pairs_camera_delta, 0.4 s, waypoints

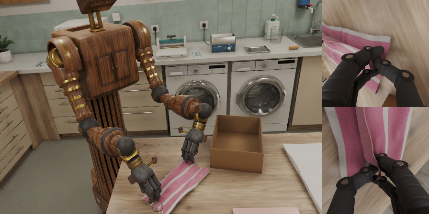R -26 355 1051, 47 87 12, 64 -25 -72, 0, tips 0 -3 143, 23 -6 144, 0 10 150, -23 -7 144. L 129 242 1233, -30 96 -1, 56 18 81, 0, tips 0 4 144, 23 6 143, 0 -11 150, -23 4 143. Camera 827, -9 -88 -47

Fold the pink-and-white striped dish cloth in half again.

R: position x=+0 y=+0 z=+0 thumb thumb_x=+0 thumb_y=+10 thumb_z=-6 index index_x=+0 index_y=-1 index_z=-1 middle middle_x=+0 middle_y=-17 middle_z=-7 ring ring_x=+0 ring_y=+0 ring_z=-1 | L: position x=-6 y=-1 z=+5 rotation rx=-0.1 ry=-0.3 rz=-0.2 thumb thumb_x=+0 thumb_y=-10 thumb_z=-6 index index_x=+0 index_y=+0 index_z=+0 middle middle_x=+0 middle_y=+17 middle_z=-7 ring ring_x=+0 ring_y=+1 ring_z=+0
